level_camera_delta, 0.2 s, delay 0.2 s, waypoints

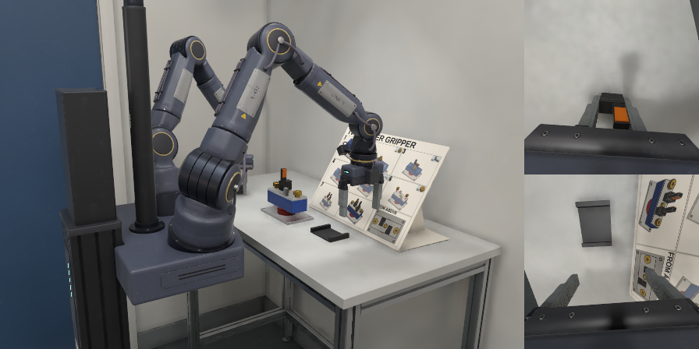R 262 377 1136, -1 100 0, 84 1 54, 110. L -87 447 1587, 0 100 0, -100 0 5, 37. Base. Camera 1326, 0 24 97, 100 0 0

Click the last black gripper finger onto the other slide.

R499500500500501499500 L500450500500500500463 B500500500
